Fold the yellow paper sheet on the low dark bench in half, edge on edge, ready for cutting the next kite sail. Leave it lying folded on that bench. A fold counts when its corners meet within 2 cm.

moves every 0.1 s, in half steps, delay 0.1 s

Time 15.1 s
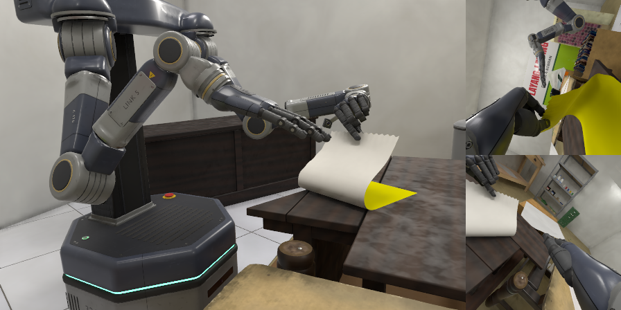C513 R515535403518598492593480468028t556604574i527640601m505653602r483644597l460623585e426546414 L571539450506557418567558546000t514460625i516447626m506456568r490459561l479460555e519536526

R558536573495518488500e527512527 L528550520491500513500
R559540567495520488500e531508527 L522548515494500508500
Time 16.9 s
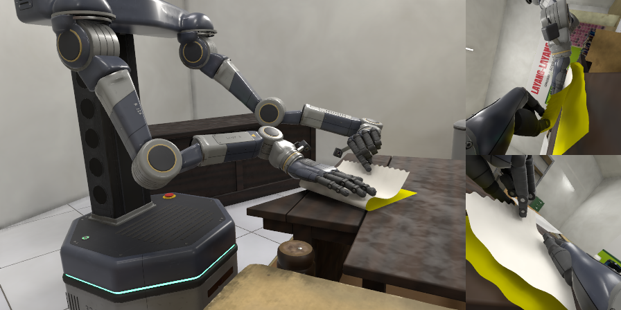C513 R554576438530590468561456434028t556604574i526641601m505653602r483644597l460623585e455544430 L579558455503555417564563544000t514460625i516447626m506456568r490459561l479460555e526529527

Ri500499500
Ri501503496
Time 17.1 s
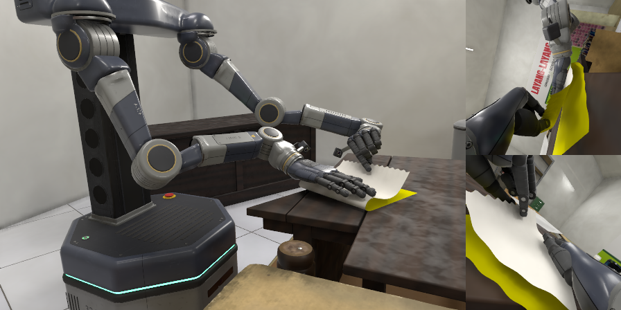C513 R554576438530590468561456434028t556604574i526641601m505653602r483644597l460623585e455544430 L579558455503555417564563544000t514460625i516447626m506456568r490459561l479460555e526529527

hold
hold
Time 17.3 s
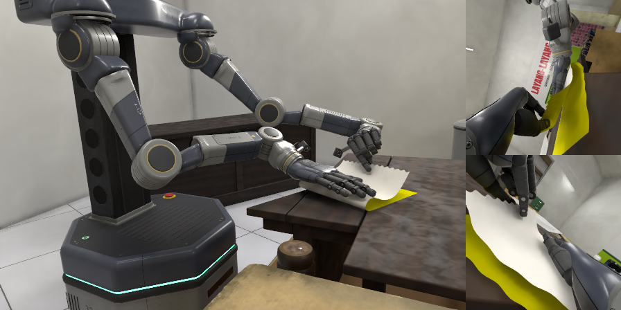C513 R554576438530590468561456434028t556604574i526639602m505653602r483644597l460623585e455544430 L579558455503555417564563544000t514460625i516447626m506456568r490459561l479460555e526529527

L498500499
Ri500499500
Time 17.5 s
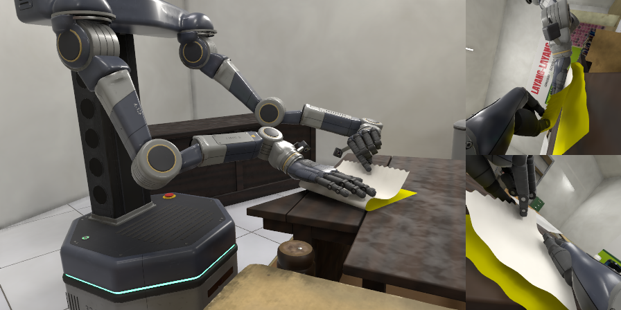C513 R554576438530590468561456434028t556604574i527641600m505653602r483644597l460623585e455544430 L579558455503555417564563544000t514460625i516447626m506456568r490459561l479460555e526529527

Ri500503496 L498500499
hold
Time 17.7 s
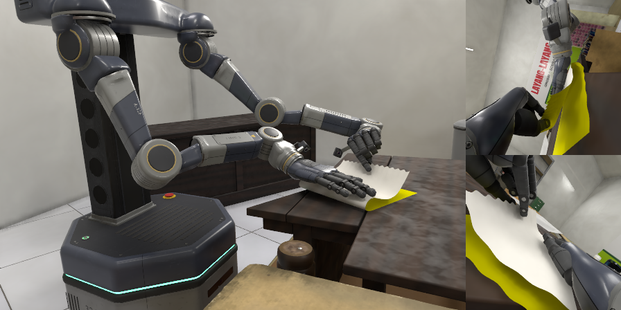C513 R554576438530590468561456434027t556604574i526639603m505653602r483644597l460623585e455544430 L579558455503555417564563544000t514460625i516447626m506456568r490459561l479460555e526529527

hold
hold
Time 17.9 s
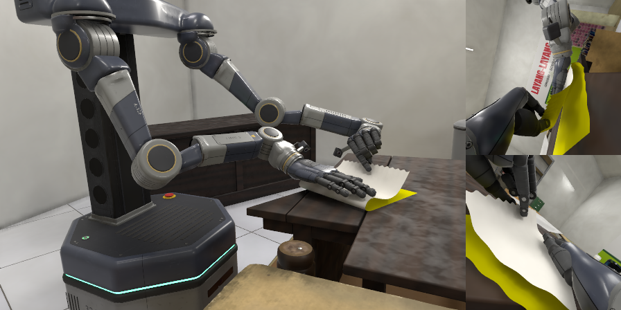C513 R554576438530590468561456434028t556604574i526641600m505653602r483644597l460623585e455544430 L579558455503555417564563544000t514460625i516447626m506456568r490459561l479460555e526529527

hold
Ri500499500 L501498507502500496500t501494498i501505499
Ri500503496 L501494516504500493500t501497499i500502499m500500502r500500502l500501501
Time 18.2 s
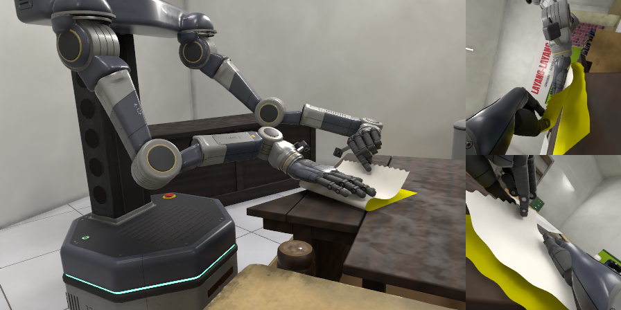C513 R554576438530590468561456434028t556604574i526641600m505653602r483644597l460623585e455544430 L579558455503555417564563544000t514460625i516447626m506456568r490459561l479460555e526529527

L502492523506500492500t501508500i499491500m500500505r500499503l500501503
L504490529507500490500t501502500i500496500m500500506r500499503l501502503
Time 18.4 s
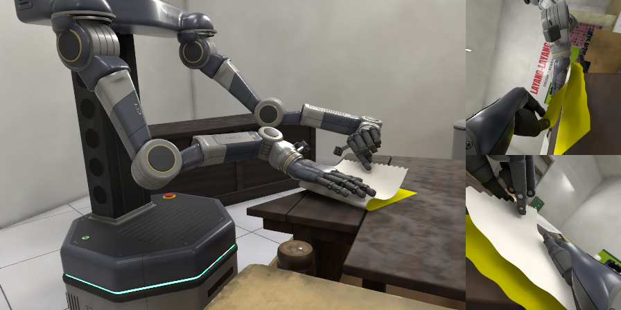C513 R554576438530590468561456434028t556604574i526640602m505653602r483644597l460623585e455544430 L579557458505557418566560545000t514461625i516448626m506457569r490459562l478460556e525531528

L504482533509500487500t501510499i499488499r500500502l501501502
Ri500499500 L504476533510500485500t500501499i500498499r500500502l500500502
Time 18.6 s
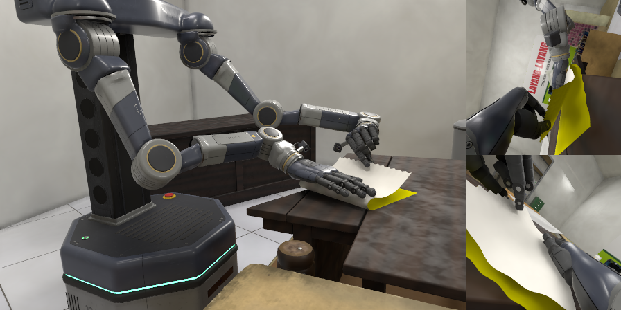C513 R554576438530590468561456434029t556604574i526641600m505653602r483644597l460623585e455544430 L580555461508559419569556547000t515464625i516443626m506457573r490459564l479462558e524532530

Ri501502497 L508470533512500481500t500509500i499491500r500501501
Ri501503496 L511466532516500477500t500503500i499497500r500501501
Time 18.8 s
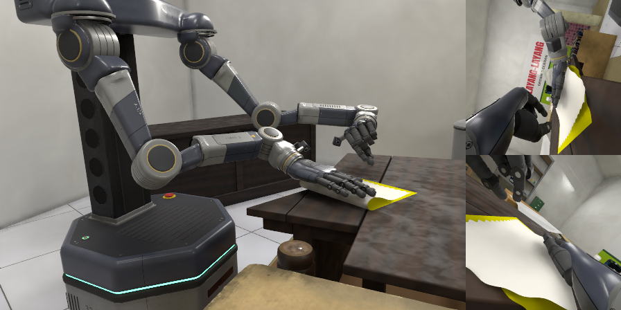C513 R554576438530590468561456434028t556604574i526639602m505653602r483644597l460623585e455544430 L581552465512562422572549549004t515467624i516439625m506456574r490459565l479461559e523533532

L515460532518500473500t500511500i499489500r500501501
L520454528519500471500t500503500i500497500
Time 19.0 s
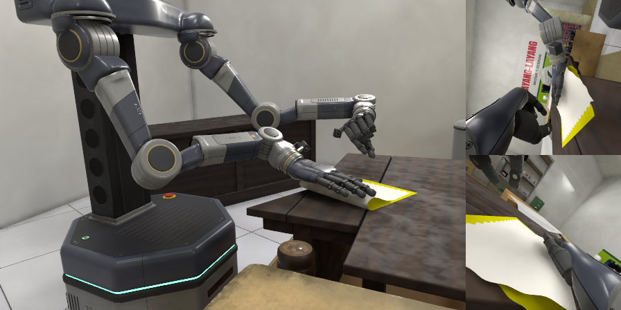C513 R554576438530590468561456434028t556604574i527640601m505653602r483644597l460623585e455544430 L582548469518565426576538552010t515471624i515436625m506456574r490460566l478461560e524533534

L524450523520500472500t500510500i500490500
Ri500503496 L531450520520500472500t500503500i500497500
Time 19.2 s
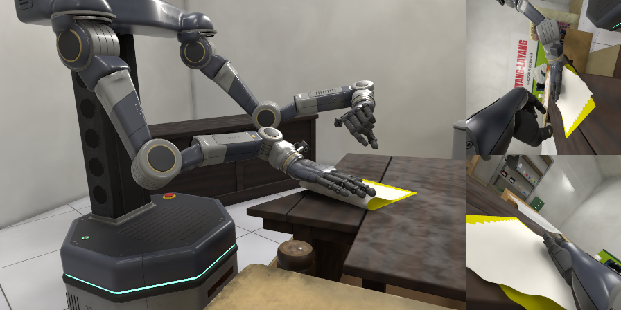C513 R554576438530590468561456434028t556604574i527640601m505653602r483644597l460623585e455544430 L585543472525568431580526555016t515475624i515431625m506456574r490460566l478461560e526531535

L536448518520500469500t500510500i500490500
L536450513519500471500t500516500i500484500
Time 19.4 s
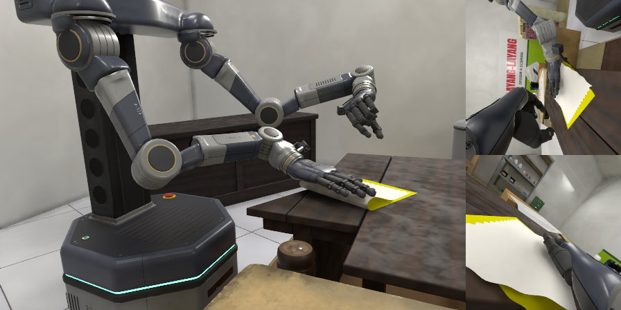C513 R554576438530590468561456434028t556604574i526640601m505653602r483644597l460623585e455544430 L589537474533570437582512556022t515479624i515427625m506456574r490460566l478461560e529528536

L522470506511500483500t500516500i500484500
L505492503
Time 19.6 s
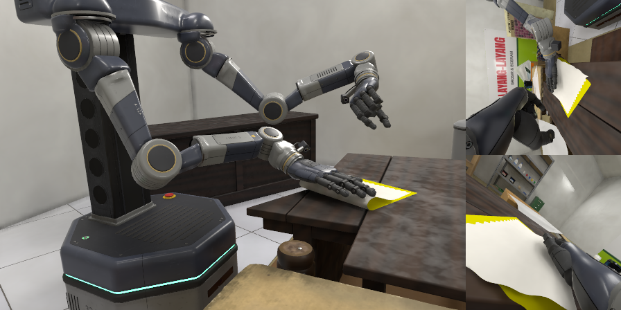C513 R554576438530590468561456434028t556604574i526640601m505653602r483644597l460623585e455544430 L593532476540571441582501557037t515489625i515417626m506456574r490460566l478461560e531525536

hold
L498500499
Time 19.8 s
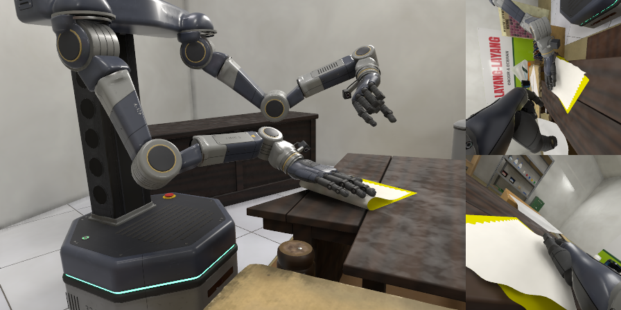C513 R554576438530590468561456434028t556604574i526641601m505653602r483644597l460623585e455544430 L594532476540570442582500557046t515495625i515411625m506456574r490460566l478461560e531525536

L496504496t500494500i500504500
L480528481496500507500t500495500i500505500
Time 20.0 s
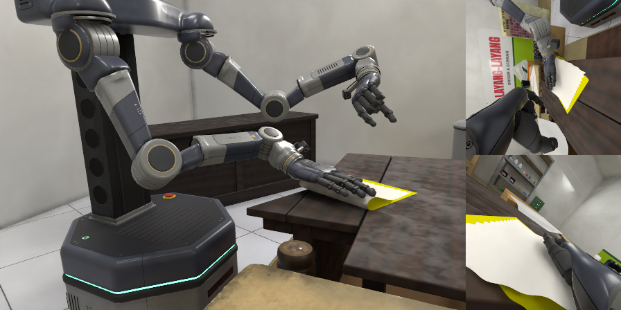C513 R554576438530590468561456434028t556604574i526641601m505653602r483644597l460623585e455544430 L594532476540570442582500557047t515496624i515411625m506456574r490460566l478461560e531525536

L463554466491500513500t500492500i500508500
L455564460488500516500t500489500i500512500
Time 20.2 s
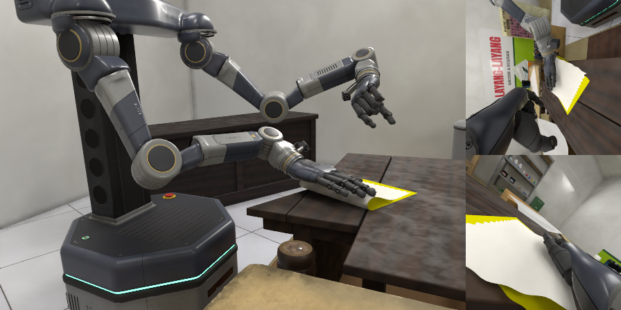C513 R554576438530590468561456434028t556604574i526641601m505653602r483644597l460623585e455544430 L591536473538571440582504557040t515491624i515415625m506456574r490460566l478461560e528529535

L455564460488500516500t500490500i500512500
L457564461489500517500t500491500i500512500
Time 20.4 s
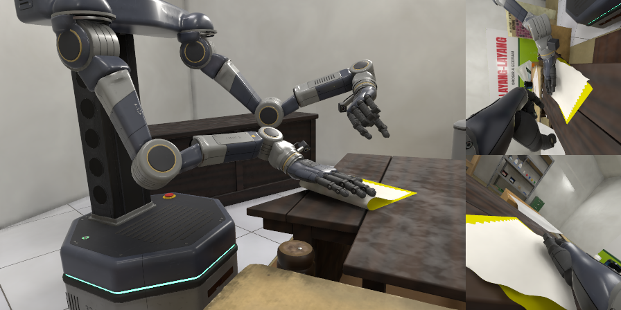C513 R554576438529590468561456434028t556604574i526641601m505653602r483644597l460623585e455544430 L585545467532570436582514556028t515483625i515424626m506456574r490460566l478461560e523533533

L458562464490500515500t500498500i500505500
L462558468491500513500t500498500i499505500
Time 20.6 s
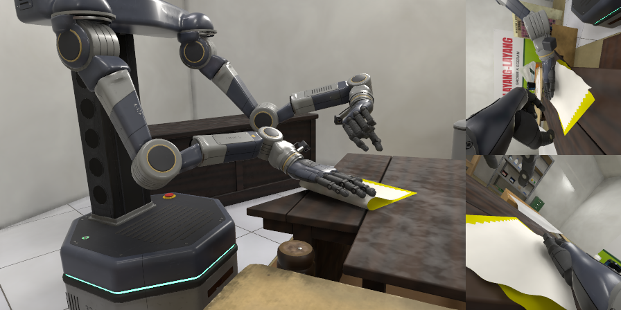C513 R554576438530590468561456434028t556604574i526641601m505653602r483644597l460623585e455544430 L581551464529569434581520556022t515480625i515429626m506456574r490460566l478461560e520537532

Ri500499500 L469552473493500510500t500497500i499505500
Ri500503496 L478542480495500506500t500495500i500506500
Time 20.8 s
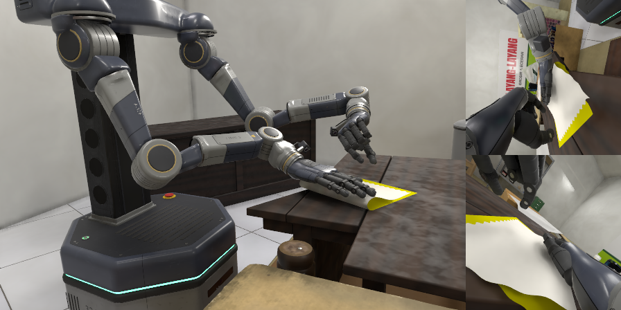C513 R554576438530590468561456434028t556604574i526641601m505653602r483644597l460623585e455544430 L577557461525568432580525555021t515480625i515431626m506457574r490460566l478461560e517539531

L484536488496500504500t500495500i500506500
L490532493t500495500i501506500
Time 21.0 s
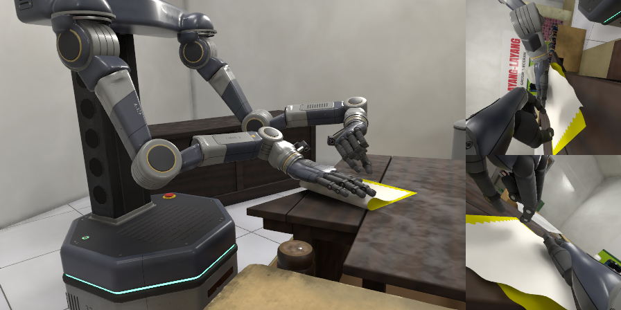C513 R554576438530590468561456434028t556604574i526639602m505653602r483644597l460623585e455544430 L575561459524568430579528554016t515477625i515434626m506457574r490460566l478461560e515540531

L495524497t500495500i501506500
L498514499t500495500i501506500
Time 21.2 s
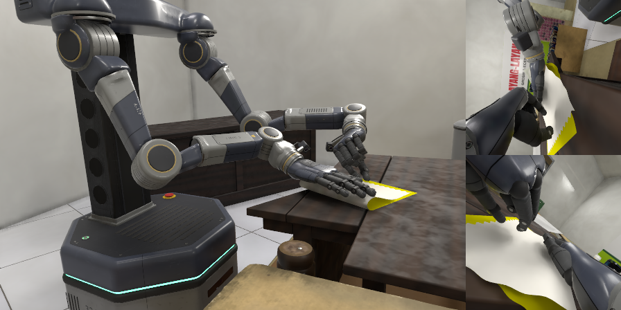C513 R554576438530590468561456434028t556604574i526641601m505653602r483644597l460623585e455544430 L574564458523567430579529554011t515474625i515438626m506457574r490460566l478461560e515540531

Lt500495500i500505500
Ri500499500 L498502499t501495500
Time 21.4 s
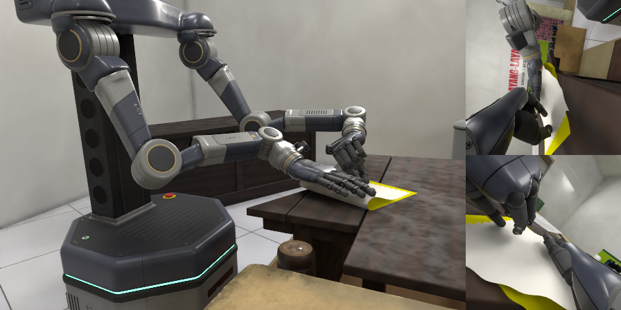C513 R554576438530590468561456434028t556604574i526641601m505653602r483644597l460623585e455543430 L574565458524567430579529554007t514471625i516442626m506457574r490460566l478461560e515540531

Ri501503496 Lt501494500
Lt501494500
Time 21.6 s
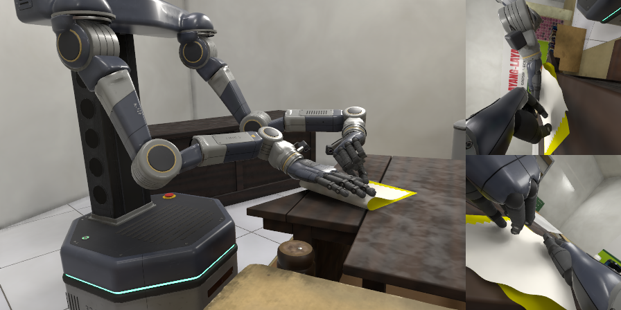C513 R554576438530590468561456434028t556604574i526639602m505653602r483644597l460623585e455544430 L574565458524567430579529554003t514468625i516443626m506457574r490460566l478461560e514540531

Lt501497499i501503499l501500499
Lt500498500i500500499l501500500
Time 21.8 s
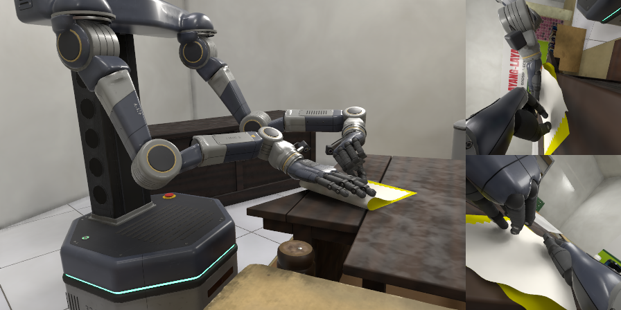C513 R554576438530590468561456434028t556604574i527640601m505653602r483644597l460623585e455544430 L574565458524567430579529554000t515464625i516444626m506457574r490460566l478461560e514540531

Lt500499500i500499500
Ri500499500 L500500500
Ri500503496 L503500499
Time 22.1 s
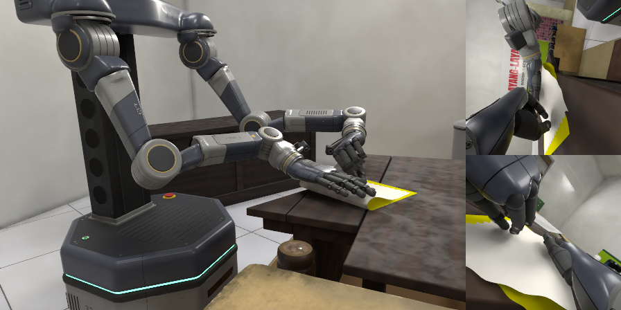C513 R554576438530590468561456434028t556604574i527641600m505653602r483644597l460623585e455544430 L574565458524567430579529554000t515463624i516444625m506456574r490460566l479461560e515540531

L508500497
L509500495
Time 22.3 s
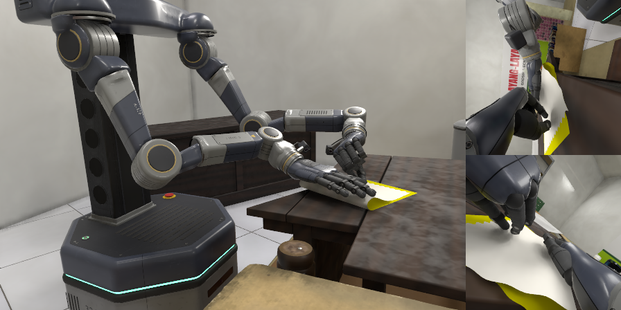C513 R554576438530590468561456434028t556604574i526640602m505653602r483644597l460623585e455544430 L575565458524567430579529554000t515463624i516443626m506456574r490460566l479461560e515540530

L508500497
Ri500499500 L508500497
